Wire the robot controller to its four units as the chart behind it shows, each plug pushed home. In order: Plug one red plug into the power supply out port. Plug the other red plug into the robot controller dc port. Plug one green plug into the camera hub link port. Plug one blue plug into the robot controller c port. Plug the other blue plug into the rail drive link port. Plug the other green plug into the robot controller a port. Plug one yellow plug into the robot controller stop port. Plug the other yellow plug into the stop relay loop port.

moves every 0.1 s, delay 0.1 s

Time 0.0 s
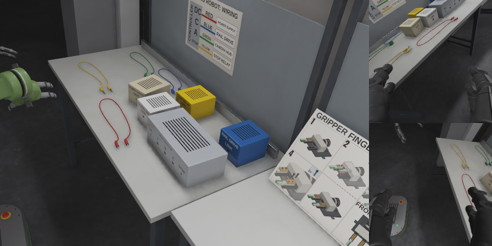C536 R375669512480564575590481540126t518426647i518574647m482574647r482426647e314650468 L315686598584554501478534409126t518574647i518426647m482426647r482574647e282656524

hold
L498500502501500501500
L496500505503501502500
R499499500 L494500512507503504500
L491500519510505508500
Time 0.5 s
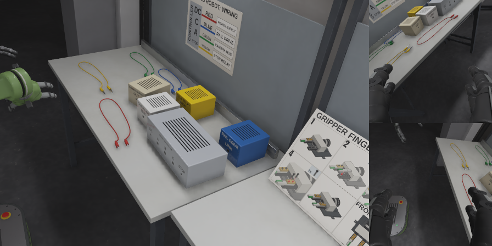C536 R376669512480563575590481540126t518426647i518574647m482574647r482426647e314650468 L314686600583556501476537410126t518574647i518426647m482426647r482574647e282656525

L488499526515509511500
L488497532520513514500
L492494534522517517500
L499491533523519517500
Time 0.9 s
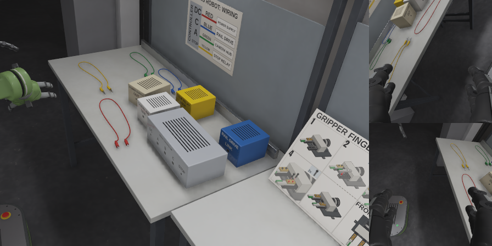C536 R375669512480563575590481540126t518426647i518574647m482574647r482426647e314650468 L309686614569572505450553431126t518574647i518426647m482426647r482574647e276660538

L506488529523521516500
L513485525522523515500
L520484520521524514500
L526483514520525512500
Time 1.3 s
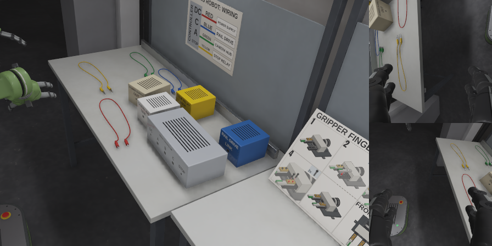C536 R375669512480564575590481540126t518426647i518574647m482574647r482426647e314650468 L313681625555583509423555467126t518574647i518426647m482426647r482574647e273662548

L531482508519525510500
L534482503518525509500
L536483497517525509500
L538484492516524508500
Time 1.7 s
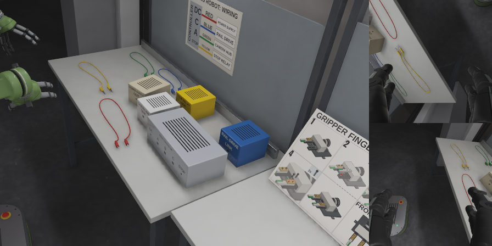C536 R375669512480564574590481540126t518426647i518574647m482574647r482426647e314650468 L327674628545588514411543515126t518574647i518426647m482426647r482574647e274662559

Re500499500 L538485486515524506500e513503513
L537486481514524505500
L537487477513523505500
L536487473513523505500
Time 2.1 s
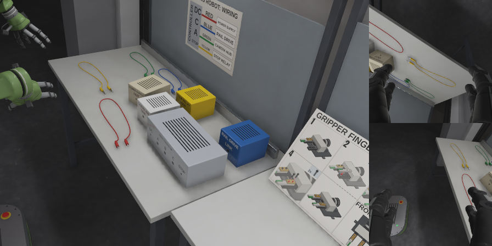C536 R376669512480564574590481540126t518426647i518574647m482574647r482426647e314650468 L344668622542589519420526555126t518574647i518426647m482426647r482574647e280663565

L534489468512523504500
L531491465511523503500
L526493466510521503500
L519495471507516502500
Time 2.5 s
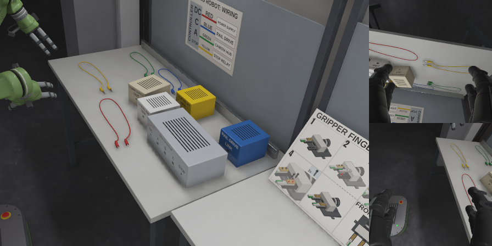C536 R376669512480564574590481540126t518426647i518574647m482574647r482426647e314650468 L360663606542588521446506584126t518574647i518426647m482426647r482574647e287662565

L512497478505511502500
L506499486503508501500
L502499493
L500499498
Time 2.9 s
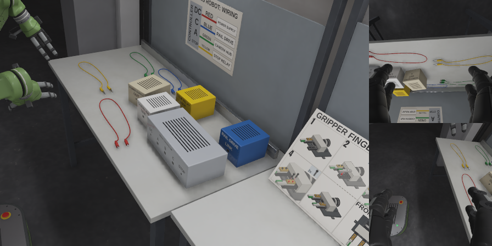C536 R376669512480564575590481540126t518426647i518574647m482574647r482426647e314650468 L364663600543588521457500590126t518574647i518426647m482426647r482574647e288662564

hold
L499500500500500500500
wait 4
L498499499
hold
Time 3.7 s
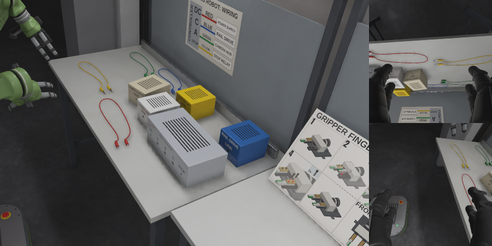C536 R376669512480564575590481540126t518426647i518574647m482574647r482426647e314650468 L364663600543588520457500590126t518574647i518426647m482426647r482574647e288662564

hold
L498499500
hold
R500500500500499498500
R502500500499497496500
R504500499498495493500
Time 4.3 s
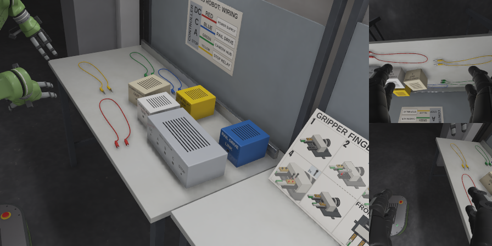C536 R376669512480564574589480542126t518426647i518574647m482574647r482426647e315650468 L364663600543588520457500590126t518574647i518426647m482426647r482574647e288662564

R507501499498494490500
R509501499498492488500
R511500499497489485500
R513499500496487482500e508492500
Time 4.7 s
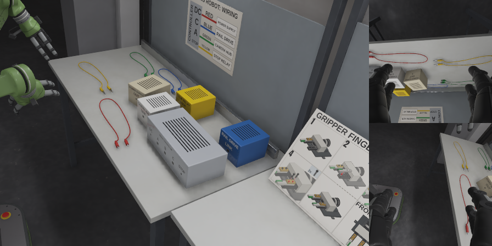C536 R379670512482568571581470550126t518426647i518574647m482574647r482426647e317650468 L364663600543588520457500590126t518574647i518426647m482426647r482574647e288662564

R516498500496485480500e509490500 Le501500501
R518497500495483478500e511491501
R520496501494481476500e512493501
R523493502494478474500e512492502
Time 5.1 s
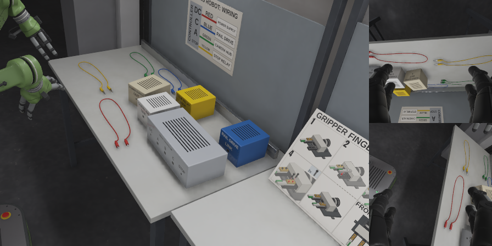C536 R387670512488577563555453569126t518426647i518574647m482574647r482426647e321646468 L364663600543588521457500590126t518574647i518426647m482426647r482574647e288662564

R525491503493476472500e512490503
R527487504491474470500e512487504 Le503502501
R528484505490471469500e512486505
R530480508488469468500e512485505 Le501501500
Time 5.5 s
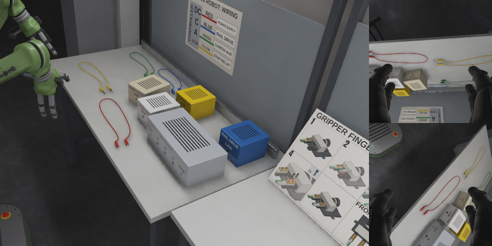C536 R400665513503586550496450586126t518426647i518574647m482574647r482426647e329640470 L364663600543588521457500590126t518574647i518426647m482426647r482574647e288663564

R529482510485467465500e507486506 Le500501500
R518500510482471467500e491499503
R499524507482481474500
R484537502484488478500
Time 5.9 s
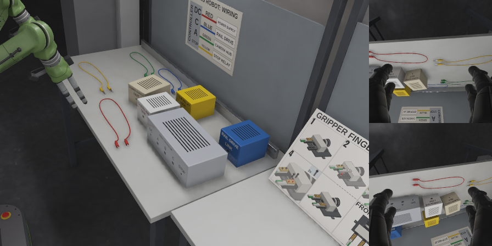C536 R411662517523590538444481580126t518426647i518574647m482574647r482426647e329637472 L364663600543588521457500590126t518574647i518426647m482426647r482574647e288663564

R476536498485490478500
R471527497487489476500 L499499499
R472514495488486475500
R489500489486485472500
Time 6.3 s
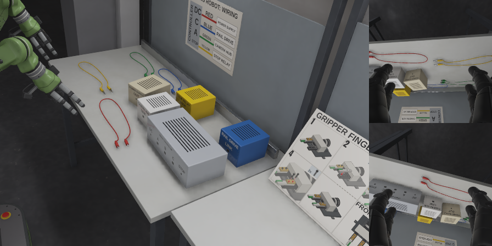C536 R401677516552582523429526566126t518426647i518574647m482574647r482426647e304645459 L364663600543588520457500590126t518574647i518426647m482426647r482574647e289663564

R516486482482486467500
R534475480477487463500
R537468482473486462500
R530464489470485463500
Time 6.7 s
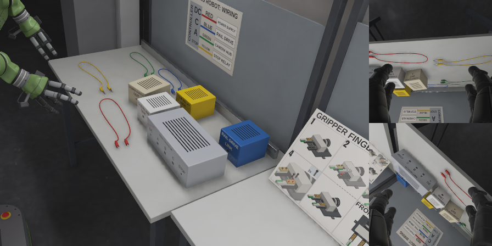C536 R408670510579558518440569540126t518426647i518574647m482574647r482426647e298646453 L364662599543588520457500590126t518574647i518426647m482426647r482574647e289663564

R520463496468485463500
R510464505466484464500
R501468513465483465500
R492476521464482467500
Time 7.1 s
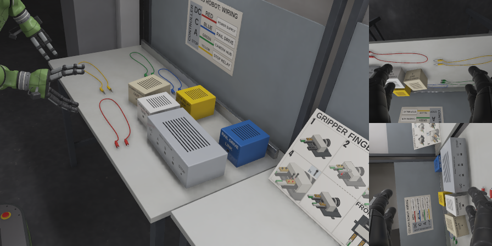C536 R418653509596518522485598488126t518426647i518574647m482574647r482426647e294648452 L364663600543588520457500590126t518574647i518426647m482426647r482574647e289663564

R484486528463481468500
R477496533462479469500
R471506536463478471500
R470510540466477473500
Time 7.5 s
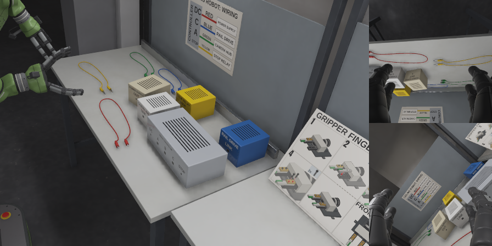C536 R411646522587491548540571441126t518426647i518574647m482574647r482426647e290650452 L364663600543588520457500590126t518574647i518426647m482426647r482574647e289663564

R476508543471476473500
R482506543476476474500
R485506541478476475500
R485509536477476474500
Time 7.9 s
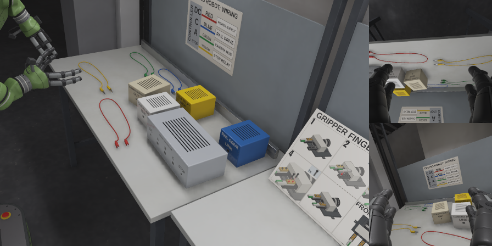C536 R398649541560489579580517442126t518426647i518574647m482574647r482426647e293655455 L364662599543588521457500590126t518574647i518426647m482426647r482574647e289663564

R483509530474477469500
R481507523470478461500e524500514 Le500501500
R482508515467479455500
R487511505466479454500
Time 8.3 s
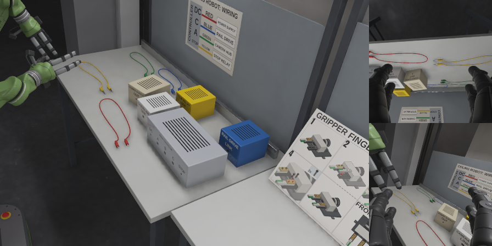C536 R389654556527503596587457477126t518426647i518574647m482574647r482426647e303657461 L364663600543588520457500590126t518574647i518426647m482426647r482574647e289663564

R495514497466480456500
R503516489467482459500
R509515483468483463500
R513513477469484467500
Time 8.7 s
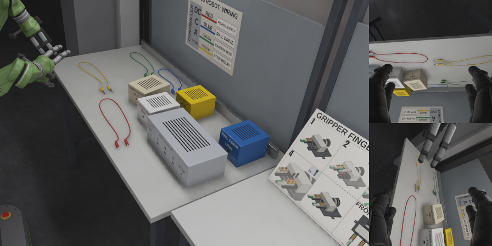C536 R385661555513539591539414532126t518426647i518574647m482574647r482426647e311657465 L364663600543588520457500590126t518574647i518426647m482426647r482574647e289663564

R516509473470485470500
R517506469471487474500
R518503468472489477500
R519500467474490480500
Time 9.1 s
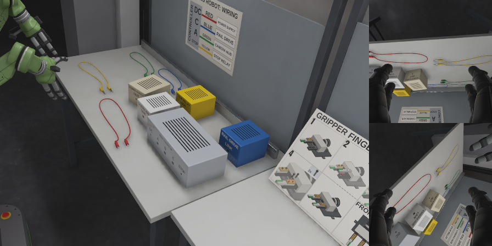C536 R393668541521571567484435574126t518426647i518574647m482574647r482426647e318655468 L364663600543588520457500590126t518574647i518426647m482426647r482574647e289663564

R518496468476491483500
R516493469478493486500
R514492471480495489500
R512492474482496491500
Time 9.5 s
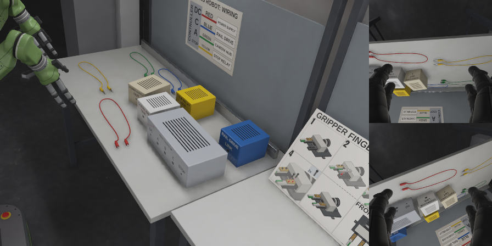C536 R401667528532583545463467587126t518426647i518574647m482574647r482426647e321654470 L364663600543588520457500590126t518574647i518426647m482426647r482574647e289663564

R509492478485497492500
R507492482488497494500
R505493485490498496500
R504495489493499497500
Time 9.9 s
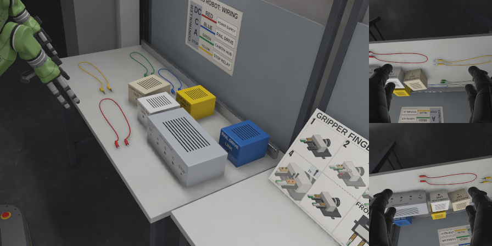C536 R406664518540587528455492589126t518426647i518574647m482574647r482426647e324653471 L364663600543588520457500590126t518574647i518426647m482426647r482574647e289663564

R502497494496500498500
R500499497
hold
hold
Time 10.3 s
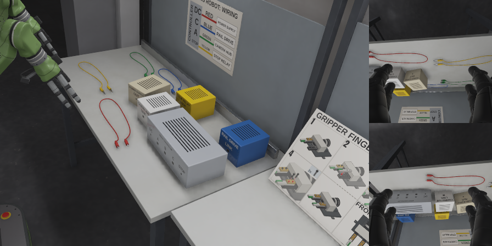C536 R407663514543588522454500589126t518426647i518574647m482574647r482426647e325653472 L364663600543588520457500590126t518574647i518426647m482426647r482574647e289663564

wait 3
R498499499
hold
hold
R499499500
hold
R499500500e502504501 L499500500e500501500
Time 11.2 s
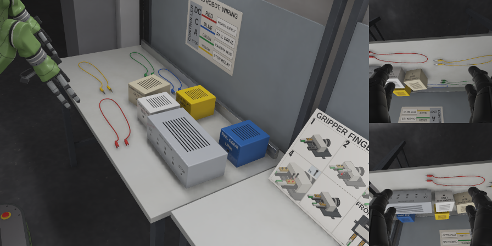C536 R407663514543588522454500589126t518426647i518574647m482574647r482426647e325653472 L364663600543588520457500590126t518574647i518426647m482426647r482574647e289663564

R499505499e502509501 L499505499e500506500
R499513499e501514500 L499513499e499512499
R499520500e499517499 L499520500e497517499
R499521500e499518499 L499521500e497519499
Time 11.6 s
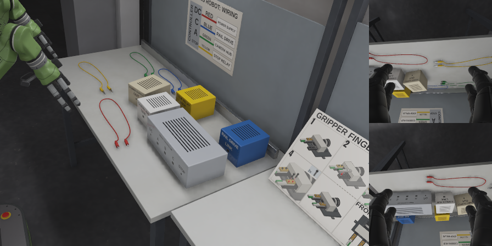C536 R407667514543588522454500589126t518426647i518574647m482574647r482426647e325656472 L364667600543588520457500590126t518574647i518426647m482426647r482574647e288665564

R499519499e500518500 L499519500e499519500
R499517499e500518500 L499517499e500518500
R499516500e501518500 L499516499e501517500
R499516500e501518500 L499516499e501517500
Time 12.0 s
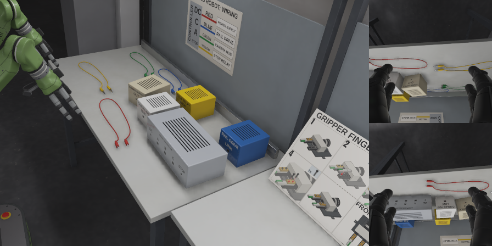C536 R407676514543588522454500589126t518426647i518574647m482574647r482426647e324664472 L364676600543588520457500590126t518574647i518426647m482426647r482574647e288674563

R499517499e501517500 L499517500e501518500
R499518499e500518500 L499517500e500518500
R499516500e501517500 L500516499e501517500
R499515500e501517501 L500516499e501517500
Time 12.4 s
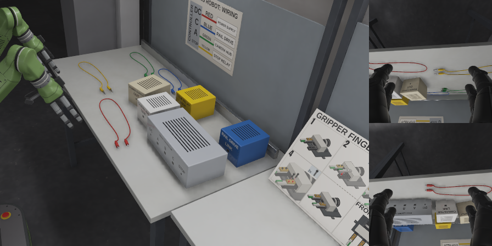C536 R407684514543588522454500589126t518426647i518574647m482574647r482426647e324674472 L364684599543588520457500590126t518574647i518426647m482426647r482574647e288683563

R499513499e502516501 L499513500e502516501
R499507499e503511501 L499507500e504512502
Le503506501
R499500500
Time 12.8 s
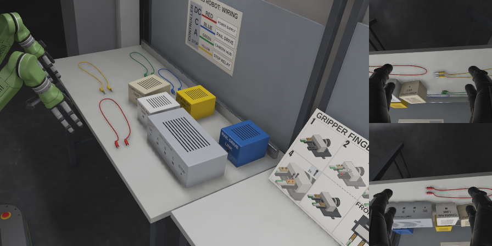C536 R407688514543588522454500589126t518426647i518574647m482574647r482426647e325679472 L364688600543588520457500590126t518574647i518426647m482426647r482574647e289688564

hold
hold
hold
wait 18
B504502501
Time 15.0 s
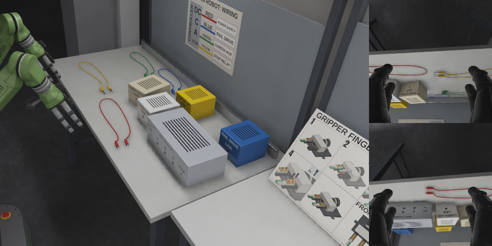C536 R407688514543588522454500589126t518426647i518574647m482574647r482426647e325679472 L364688600543588520457500590126t518574647i518426647m482426647r482574647e289688564

B514507504
B526513508
B537518511
L503504506 B545522513
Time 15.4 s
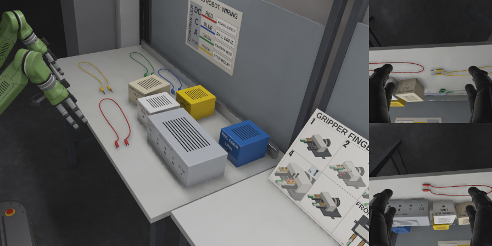C536 R411687522543587523453500588126t518426647i518574647m482574647r482426647e329679478 L367687607543588522455500589126t518574647i518426647m482426647r482574647e292688569

B549524514
B550525514
B547524514
B541520512
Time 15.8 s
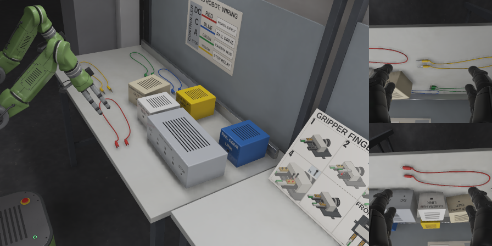C536 R426689549541588524449500586126t518426647i518574647m482574647r482426647e344679499 L378689632542588523452500588126t518574647i518426647m482426647r482574647e303688588

B532516510
B521511506
B509504503
hold
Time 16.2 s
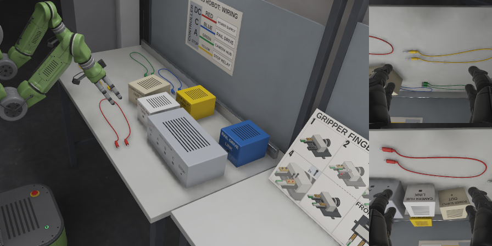C536 R432688565540588525447500585126t518426647i518574647m482574647r482426647e354679514 L383689646541588524449501586126t518574647i518426647m482426647r482574647e310688602

hold
hold
hold
hold
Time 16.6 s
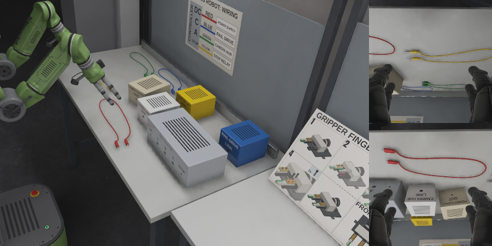C536 R432688562541588526447500585126t518426647i518574647m482574647r482426647e354679514 L382688643541588524449500586126t518574647i518426647m482426647r482574647e310688602

hold
hold
hold
hold
